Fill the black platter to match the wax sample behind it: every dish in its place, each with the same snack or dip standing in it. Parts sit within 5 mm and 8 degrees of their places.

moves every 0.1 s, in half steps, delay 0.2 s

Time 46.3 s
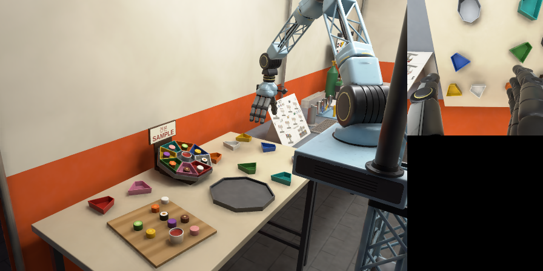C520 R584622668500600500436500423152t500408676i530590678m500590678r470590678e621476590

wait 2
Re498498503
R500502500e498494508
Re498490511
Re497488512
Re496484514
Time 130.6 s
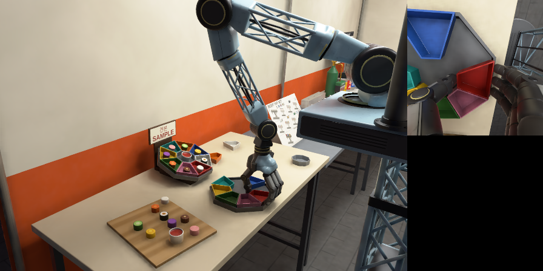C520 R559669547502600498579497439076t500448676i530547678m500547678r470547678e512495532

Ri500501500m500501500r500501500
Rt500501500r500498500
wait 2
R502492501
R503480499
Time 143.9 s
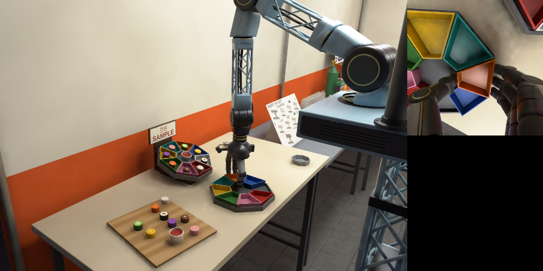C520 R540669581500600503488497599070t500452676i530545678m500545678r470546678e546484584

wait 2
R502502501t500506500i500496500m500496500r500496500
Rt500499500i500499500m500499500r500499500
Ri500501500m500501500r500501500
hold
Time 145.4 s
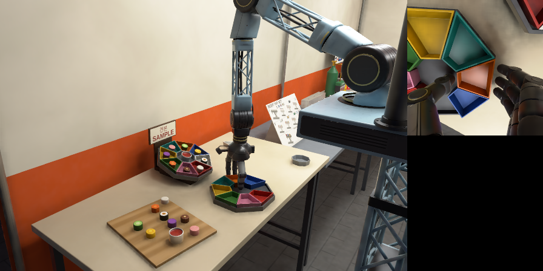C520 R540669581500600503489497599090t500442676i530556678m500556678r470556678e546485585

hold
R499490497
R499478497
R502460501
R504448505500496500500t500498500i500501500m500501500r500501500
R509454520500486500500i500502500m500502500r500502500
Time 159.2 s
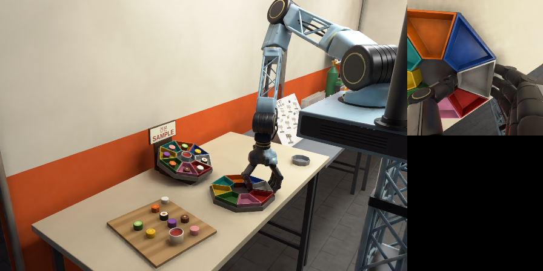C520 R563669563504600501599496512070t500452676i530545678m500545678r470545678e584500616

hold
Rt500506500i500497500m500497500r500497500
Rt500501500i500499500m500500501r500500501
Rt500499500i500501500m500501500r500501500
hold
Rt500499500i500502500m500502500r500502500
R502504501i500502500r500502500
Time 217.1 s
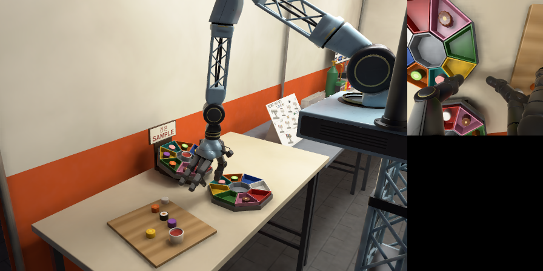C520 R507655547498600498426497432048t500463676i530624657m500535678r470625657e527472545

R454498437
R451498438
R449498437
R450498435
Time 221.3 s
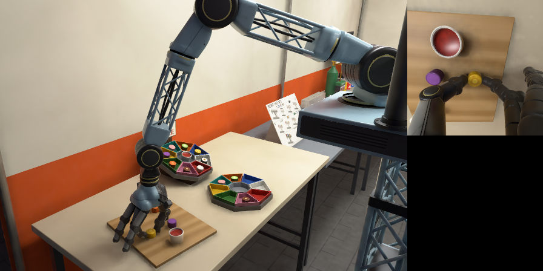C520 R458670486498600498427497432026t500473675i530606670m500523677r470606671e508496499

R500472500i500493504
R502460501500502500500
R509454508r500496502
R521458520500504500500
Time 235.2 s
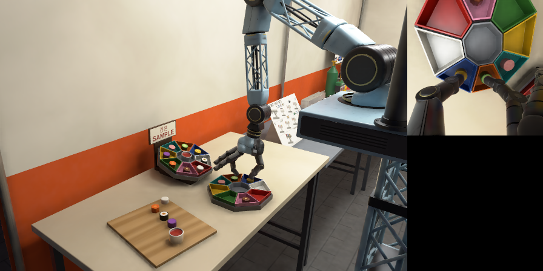C520 R547662580483599501402483504043t500463677i530624657m500529678r470624657e555479589

R497482501498500487500t500504499
R497480501499500486500
R500482500499500486500t500502499
R498486499499500490500
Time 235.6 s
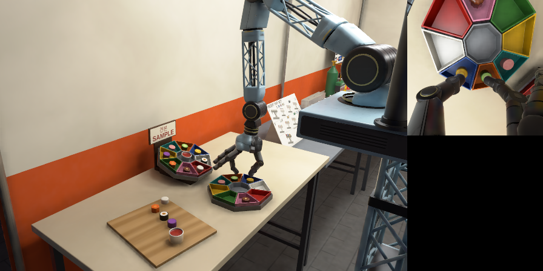C520 R547659580492600500400492504040t500467676i530624657m500529678r470624657e552474583

R500494500500500493500
R502498501
hold
hold
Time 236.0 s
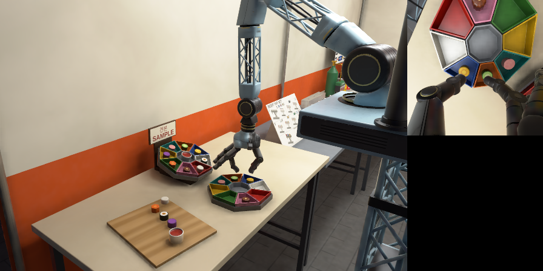C520 R547657580497600500400497504038t500468676i530624657m500529678r470624657e549472579

hold
R494500494t500497500m500503500
R488500486t500495500m500505500
R474498473500498500500t500496500
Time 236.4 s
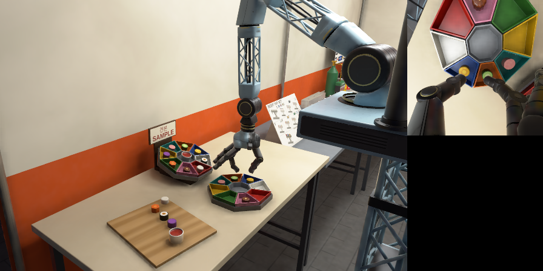C520 R547657580497600500400497504038t500468676i530624657m500530678r470624657e549472579

R462498463500496500500
R451498454500494500500
R445496448500494500500
R442494444502494501500
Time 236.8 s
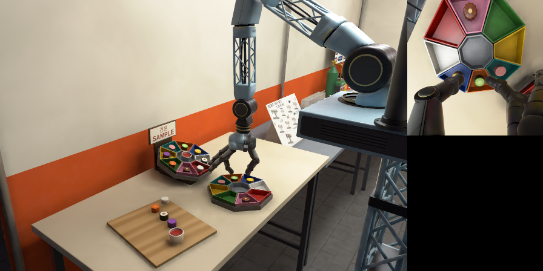C520 R538657572497600500400497502047t500464676i530624657m500534678r470624657e543472571

R442494444502494501500
R441494446500494500500
R442494449500494500500
R444496450499494502500
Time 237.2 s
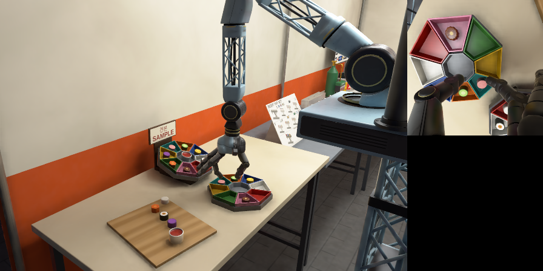C520 R526655560497600500400497497047t500464676i530624657m500534678r470624657e534471557

R445498448499494502500
R444500450500494500500
R443500452500494500500
R437498457500494500500
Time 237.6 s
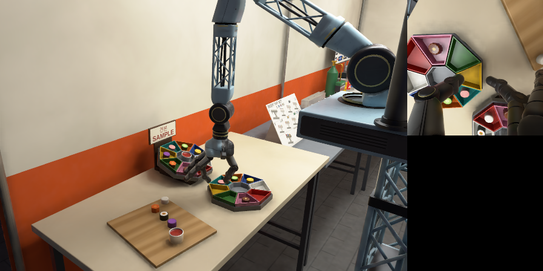C520 R515655550497600500400497493047t500464676i530624657m500534678r470624657e530470548

R432498469
R428498480500496500500
R424498487499494502500
R424500491499494502500
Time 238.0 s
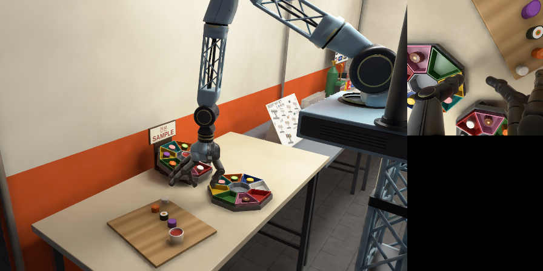C520 R499655542497600500401497489047t500464676i530624657m500534678r470624657e524472536

R423500496500496500500
R421502495500496500500
R421500492499496502500
R424502494499496502500
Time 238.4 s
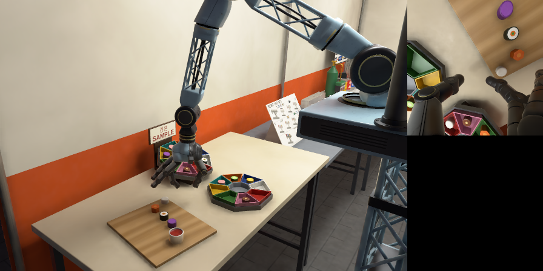C520 R481655540498600500401498486047t500464676i530624657m500534678r470624657e521476533

R428506496500496500500
R444524497502496501500
R464542497
R482550499
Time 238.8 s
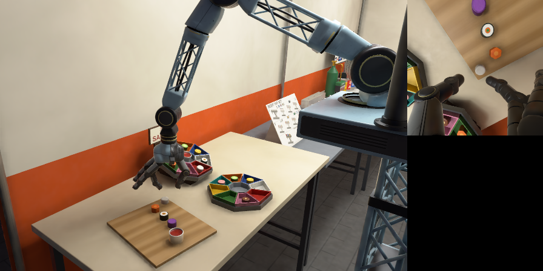C520 R466657539498600500402498483047t500464676i530624657m500534678r470624657e517483531

R495552501
R500542500
R502526501
R502510501
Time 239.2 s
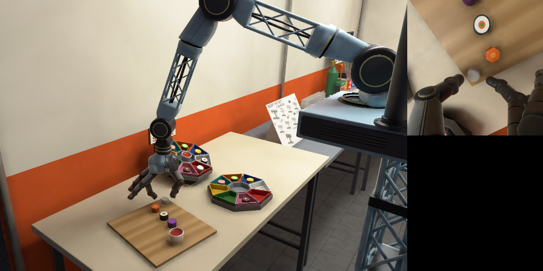C520 R464667539498600500402498482047t500464676i530624657m500534678r470624657e513491531

hold
hold
R501500498
R504500498
R506500494
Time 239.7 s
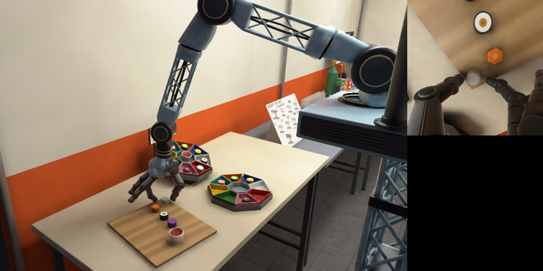C520 R464669539497600500402497482047t500464676i530624657m500534678r470624657e512494532

R506500494
R505500496
R504500498
hold
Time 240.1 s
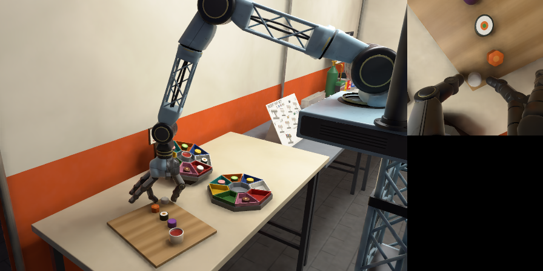C520 R465669538497600500402497482047t500464676i530624657m500534678r470624657e512494531

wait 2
Rt500504500m500497500
Rt500507500m500494500
Rt500510500m500491500
Rt500507500m500489500
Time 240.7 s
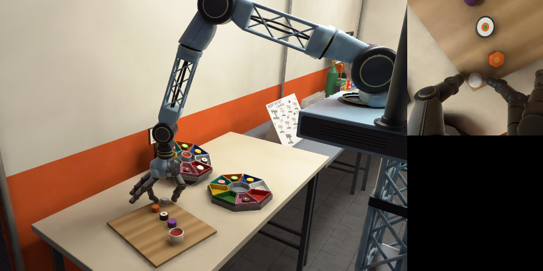C520 R465669538497600500402497482045t500465676i530624657m500533678r470624657e512494531

Rt500503499i500499501m500496499r500499501
Rt500501500i500501500m500501500r500501500
Rt500502500m500498500
Rt500505499i500497503m500493499r500497503
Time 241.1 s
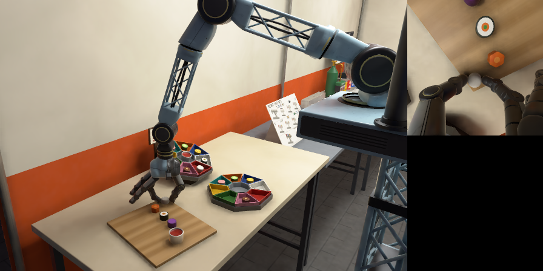C520 R465669538497600500402497482030t500472676i530624657m500525677r470624657e512494531

Rt500508498i500493506m500488497r500493506
Ri500490508r500493506
Rt500508498i500491507m500489497r500492506
Ri500492506r500492506
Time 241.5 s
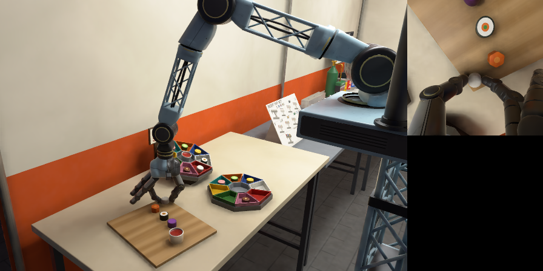C520 R465669538497600500402497482027t500474676i530619662m500524678r470619662e512494531

Ri500492505r500492506
Ri500492505r500492505
Ri500492505r500492505
R500496500i500492505r500492505
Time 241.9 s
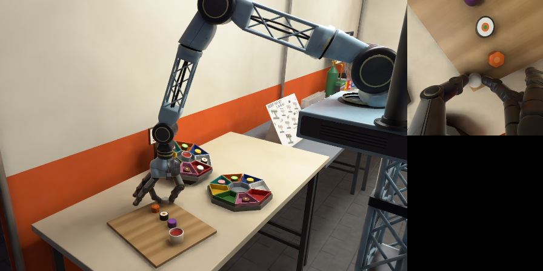C520 R465669538497600500402497482026t500474676i530608669m500524678r470610668e512494531

R501490498i500492504m500488496r500492505
R504476498
R505458499
R513452501500498500500i500496502
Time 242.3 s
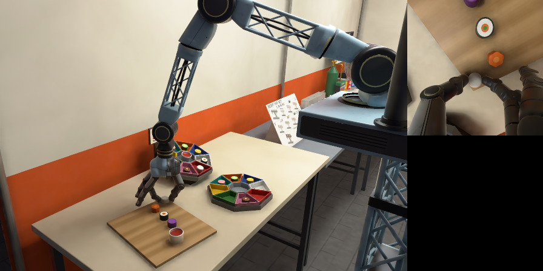C520 R465668537497600500402497482026t500474676i530600674m500524678r470602673e512493531

R530460504
R551474505498498499500
R567484505498498499500
R578492507500498500500
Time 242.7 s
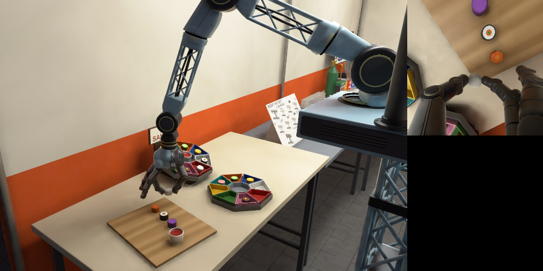C520 R472658538497600500402497481026t500474676i530596676m500524678r470600675e517482532

R579494508500496500500
R576496509
R573496511499498497500
R575498508499498497500
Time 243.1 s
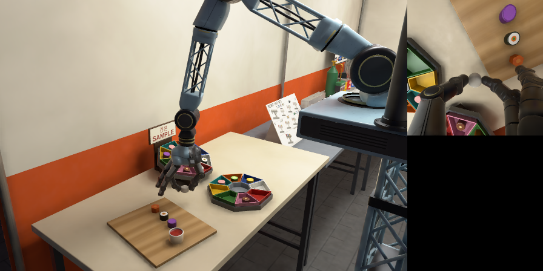C520 R489657539496600499402496479026t500474676i530595676m500524678r470600675e521476535

R579498508500496500500
R581498509
R578498510499498497500
R576498509499498497500
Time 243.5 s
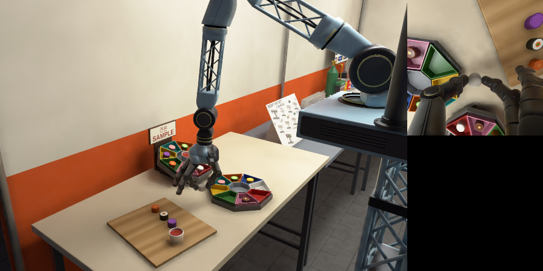C520 R506656541496600499403496477026t500474676i530595676m500524678r470600675e525473539

R576496509501498498500
R578496510500496500500
R578496510
R577498511501498498500
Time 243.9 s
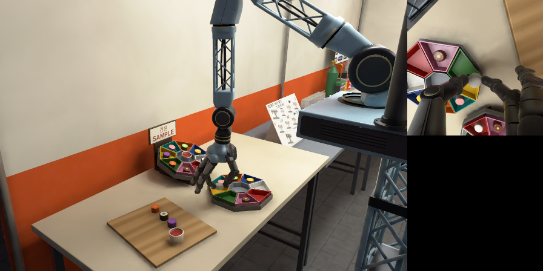C520 R523656543497600499403497475026t500474676i530595676m500524678r470600675e527471543

R577498511501498498500
R576498509498496499500
R577498511
R577500511501498498500
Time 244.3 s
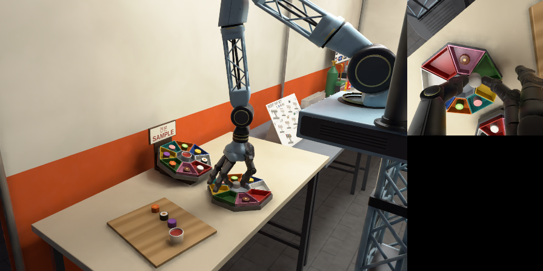C520 R537655545497600499404497473026t500474676i530595676m500524678r470600675e529471546

R575502508501498498500
R563508503
R547518503500498500500
R529522501
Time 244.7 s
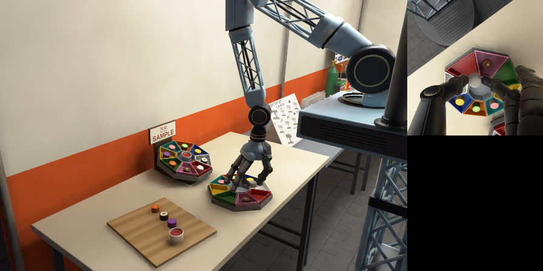C520 R555656547497600499404497471026t500474676i530595676m500524678r470600675e530474554

R513518501
R504510500
R502504501
hold
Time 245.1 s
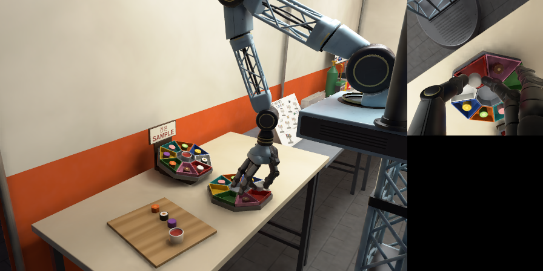C520 R559659547497600499404497471026t500474676i530595676m500524678r470600675e528480556

hold
R499502497
R499504497
R498508499
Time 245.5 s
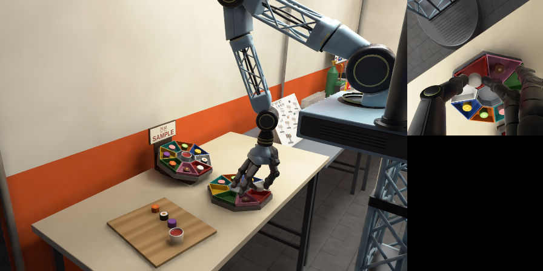C520 R559660547497600499404497471026t500474676i530595676m500524678r470600675e527480556

R499510502
R499512502e497514510
R497514501
R498514499
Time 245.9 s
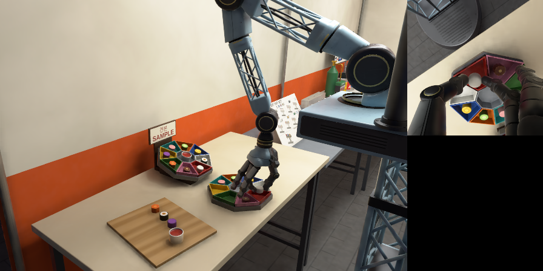C520 R559662547497600499405497470026t500474676i530595676m500524678r470600675e526483557

R501512498
R500508500
R500504500
hold
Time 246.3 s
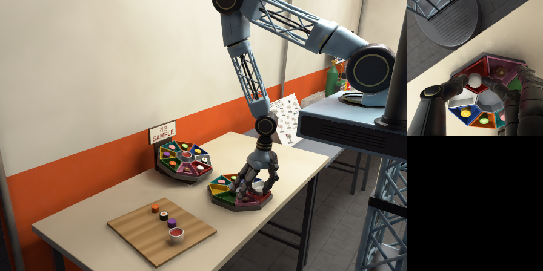C520 R559665547497600499404497470026t500474676i530595676m500524678r470600675e525486557

hold
R500500500
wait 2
Rt500504499m500494498
Rt500499500m500499500
Rm500501500
Rt500499500
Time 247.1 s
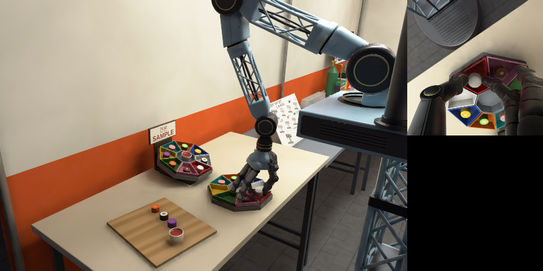C520 R559665547497600499404497470027t500474676i530595676m500524678r470600675e525486557

Rt500499500m500501500
Rt500499500m500501500
Rt500496500m500503500
Rt500497500
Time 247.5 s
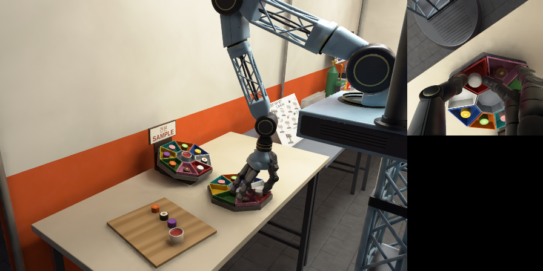C520 R559665547497600499404497470030t500472676i530595676m500526678r470600675e525486557

Ri500508496r500507496
hold
Ri500507496
Rt500499500m500502500
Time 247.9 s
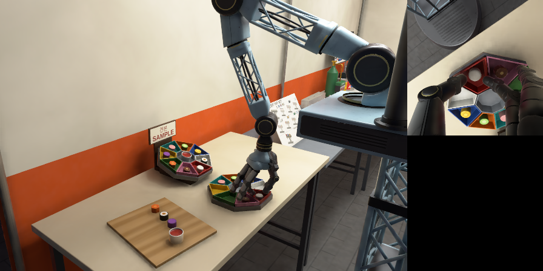C520 R559665547497600499404497470034t500470676i530598675m500527678r470603673e525486557

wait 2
Rt500499500
R498500499
R497498498499500502500
R490496497499500506500
